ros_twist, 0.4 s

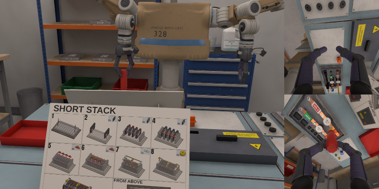R 395 -211 240, -3 -5 -100, 78 -63 0, 22, tips 0 -20 145, 0 19 146. L 347 331 226, 0 0 -100, 100 0 0, 24, tips 0 20 146, 0 -20 146. Base. Camera 1551 25 537, -94 -12 -32, -13 99 1

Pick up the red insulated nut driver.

right_twist: {linear: {x: 0.004, y: 0.003, z: -0.002}, angular: {x: 0.00, y: 0.00, z: 0.00}}
right_gripper: {position: 0.008}
right_thumb: {thumb_x: 0.000, thumb_y: 0.000, thumb_z: 0.000}
right_index: {index_x: 0.000, index_y: 0.000, index_z: 0.000}
left_twist: {linear: {x: 0.000, y: 0.000, z: 0.000}, angular: {x: 0.00, y: 0.00, z: 0.00}}
left_gripper: {position: 0.024}
left_thumb: {thumb_x: 0.000, thumb_y: 0.000, thumb_z: 0.000}
left_index: {index_x: 0.000, index_y: 0.000, index_z: 0.000}
cmd_vel: {linear: {x: 0.000, y: 0.000}, angular: {z: 0.000}}
